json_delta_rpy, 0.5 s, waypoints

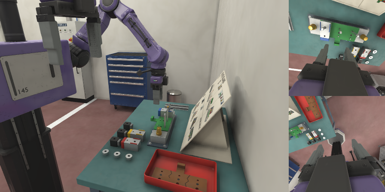R 478 -106 424, 0 0 -100, 0 -100 0, 94. L 459 355 156, 0 1 -100, 18 -98 -1, 54. Base. Camera 773 -366 468, -44 82 -35, 88 47 -2

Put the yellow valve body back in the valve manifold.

{"right": {"position": {"x": 0.2, "y": 0.6, "z": 0.0}, "rotation": {"roll": 0.0, "pitch": -0.1, "yaw": 0.0}}, "left": {"position": {"x": -37.3, "y": -115.6, "z": -29.4}, "rotation": {"roll": -0.7, "pitch": 0.1, "yaw": -0.1}}, "base": {"forward": 0.2, "left": 0.0, "turn_left": 0.0}}
